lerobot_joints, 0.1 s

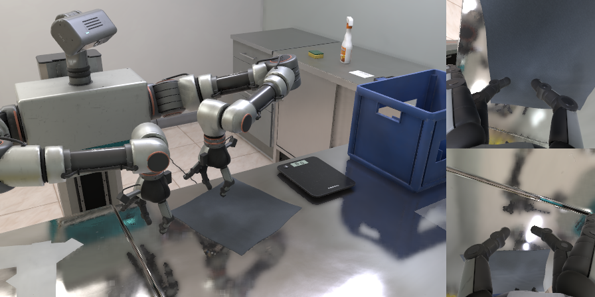R joints 100 4 -95 87 -79 87 61, 445 70 65, -2 -1 -100, -93 -36 3, 35, tips 0 -27 145, 23 102 129, 0 25 147, -23 102 129. L joints 120 64 -117 129 -78 84 82, 362 283 65, -3 2 -100, 93 36 -2, 35, tips 0 28 145, 23 -100 132, 0 -25 146, -23 -100 132. Torso joints 633. Base. Camera 1339 -186 730, -80 40 -44, 45 89 -1
{"right_j1.pos": 99.9, "right_j2.pos": 4.5, "right_j3.pos": -95.0, "right_j4.pos": 87.4, "right_j5.pos": -78.6, "right_j6.pos": 87.1, "right_j7.pos": 60.7, "right_grip.pos": 28, "right_thumb_x.pos": 0.0, "right_thumb_y.pos": -27.4, "right_thumb_z.pos": 144.9, "right_index_x.pos": 23.0, "right_index_y.pos": 102.3, "right_index_z.pos": 129.4, "right_middle_x.pos": 0.0, "right_middle_y.pos": 25.4, "right_middle_z.pos": 146.5, "right_ring_x.pos": -23.0, "right_ring_y.pos": 102.3, "right_ring_z.pos": 129.4, "left_j1.pos": 120.2, "left_j2.pos": 63.7, "left_j3.pos": -116.8, "left_j4.pos": 128.7, "left_j5.pos": -78.4, "left_j6.pos": 84.5, "left_j7.pos": 82.2, "left_grip.pos": 28, "left_thumb_x.pos": 0.0, "left_thumb_y.pos": 27.6, "left_thumb_z.pos": 144.5, "left_index_x.pos": 23.0, "left_index_y.pos": -99.8, "left_index_z.pos": 131.6, "left_middle_x.pos": 0.0, "left_middle_y.pos": -25.2, "left_middle_z.pos": 146.2, "left_ring_x.pos": -23.0, "left_ring_y.pos": -99.8, "left_ring_z.pos": 131.6, "t1.pos": 633.3, "forward.pos": 0.0, "left.pos": 0.0, "turn_left.pos": 0.0}

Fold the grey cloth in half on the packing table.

{"right_j1.pos": 100.0, "right_j2.pos": 4.0, "right_j3.pos": -95.1, "right_j4.pos": 86.9, "right_j5.pos": -78.6, "right_j6.pos": 87.2, "right_j7.pos": 60.8, "right_grip.pos": 28, "right_thumb_x.pos": 0.0, "right_thumb_y.pos": -26.9, "right_thumb_z.pos": 144.6, "right_index_x.pos": 23.0, "right_index_y.pos": 102.2, "right_index_z.pos": 129.5, "right_middle_x.pos": 0.0, "right_middle_y.pos": 25.9, "right_middle_z.pos": 146.1, "right_ring_x.pos": -23.0, "right_ring_y.pos": 102.2, "right_ring_z.pos": 129.5, "left_j1.pos": 120.1, "left_j2.pos": 64.4, "left_j3.pos": -116.9, "left_j4.pos": 128.7, "left_j5.pos": -78.5, "left_j6.pos": 84.5, "left_j7.pos": 81.7, "left_grip.pos": 28, "left_thumb_x.pos": 0.0, "left_thumb_y.pos": 27.1, "left_thumb_z.pos": 144.4, "left_index_x.pos": 23.0, "left_index_y.pos": -102.8, "left_index_z.pos": 128.5, "left_middle_x.pos": 0.0, "left_middle_y.pos": -25.4, "left_middle_z.pos": 146.3, "left_ring_x.pos": -23.0, "left_ring_y.pos": -102.8, "left_ring_z.pos": 128.5, "t1.pos": 633.3, "forward.pos": 0.0, "left.pos": 6.0, "turn_left.pos": 0.0}
